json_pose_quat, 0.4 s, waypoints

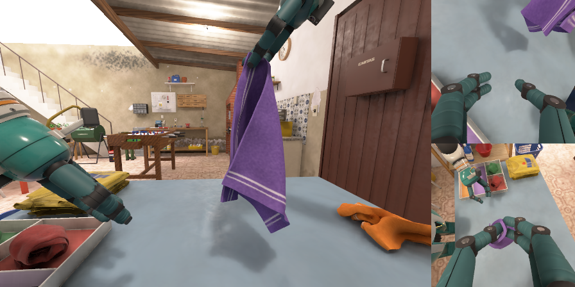R 482 -86 379, 10 60 -79, 99 -16 0, 0, tips 0 -7 144, 12 8 145, -12 7 145. L 413 133 150, 28 -52 -80, -68 -70 22, 40, tips 0 29 146, 12 -28 146, -12 -28 146. Base. Head -3 9. Camera 201 -5 278, 99 -5 -15, -5 -100 0
{"right": {"position": [0.482, -0.086, 0.379], "rotation": [0.208, -0.722, -0.613, -0.246], "gripper": 0.000, "thumb": [0.000, -0.007, 0.144], "index": [0.012, 0.008, 0.145], "middle": [-0.012, 0.007, 0.145]}, "left": {"position": [0.413, 0.133, 0.150], "rotation": [0.207, 0.892, -0.326, 0.234], "gripper": 0.040, "thumb": [0.000, 0.029, 0.146], "index": [0.012, -0.028, 0.146], "middle": [-0.012, -0.028, 0.146]}, "base": [0.000, 0.000, 0.000], "head": [-0.050, 0.150]}

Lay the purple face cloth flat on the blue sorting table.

{"right": {"position": [0.482, -0.086, 0.378], "rotation": [0.209, -0.722, -0.612, -0.245], "thumb": [0.000, -0.001, 0.142], "index": [0.012, 0.004, 0.144], "middle": [-0.012, 0.003, 0.144]}, "left": {"position": [0.410, 0.080, 0.156], "rotation": [0.252, 0.764, -0.454, 0.384]}}
